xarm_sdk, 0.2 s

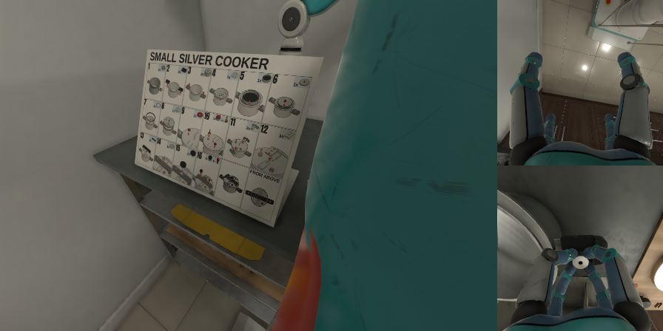R 289 -586 106, 0 0 -100, -75 66 0, 17, tips 0 -14 123, 16 0 122, 0 16 123, -15 0 123. L 299 297 166, 0 0 -100, -50 -87 0, 126, tips 0 73 123, 73 0 123, 0 -73 123, -73 0 123. Base. Head -60 38. Camera 119 -75 291, 39 -68 -62, -87 -50 0
right.set_servo_cartesian([289.1, -586.2, 106.0, 180.0, -0.1, -131.4])
right.set_gripper_position(115)
right.move_thumb(0.0, -14.3, 122.6)
right.move_index(15.6, 0.0, 122.4)
right.move_middle(0.0, 16.0, 122.7)
right.move_ring(-15.0, 0.0, 122.5)
left.set_servo_cartesian([299.2, 297.2, 166.2, -179.9, 0.1, -30.0])
left.set_gripper_position(850)
left.move_thumb(0.0, 72.7, 123.1)
left.move_index(72.8, 0.0, 123.1)
left.move_middle(0.0, -72.8, 123.1)
left.move_ring(-72.8, 0.0, 123.1)
base.move(0.0, 0.0, 0.0)
head.move(-59.9, 38.0)

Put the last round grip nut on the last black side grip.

right.set_servo_cartesian([288.8, -586.8, 104.4, 180.0, -0.1, -131.4])
right.set_gripper_position(15)
right.move_thumb(0.0, -0.5, 114.8)
right.move_index(-0.6, 0.0, 114.3)
right.move_middle(0.0, -2.6, 112.0)
right.move_ring(3.9, 0.0, 111.6)
base.move(0.1, 0.0, 0.0)
head.move(-59.8, 38.0)
